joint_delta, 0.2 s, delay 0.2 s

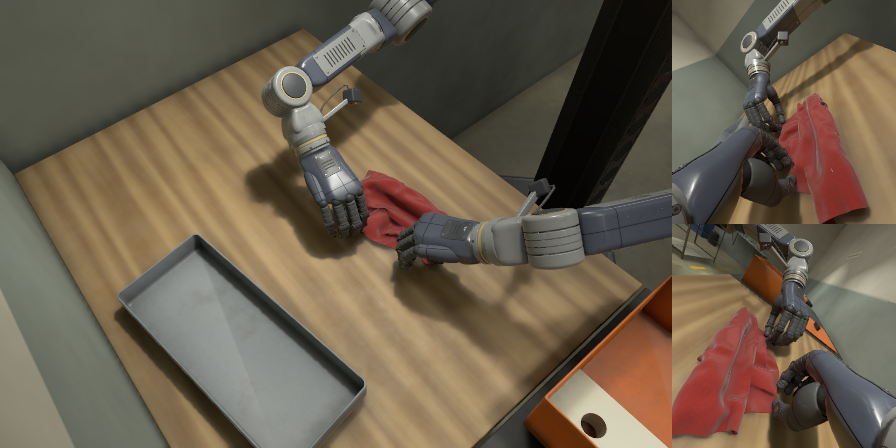R joints 8 57 -33 37 77 -77 -80, 615 -28 837, 3 24 -97, 9 97 24, 14, tips 16 34 123, 21 64 125, 4 63 125, -13 63 122, -28 65 109. L joints 43 52 -72 73 87 -57 -53, 562 100 838, 10 -22 -97, -41 88 -25, 14, tips 17 -34 123, 21 -63 126, 4 -64 125, -12 -64 122, -28 -66 110. Torso joints 553. Base. Camera 927 405 1574, -32 -49 -81, -80 60 -5

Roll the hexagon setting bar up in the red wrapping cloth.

R503528508435513463433492t499505499i500495499m500498499r500496500l500496500 L491514525442545455420511t495512502i500500500m500500500r500500500l500500500 B500500500
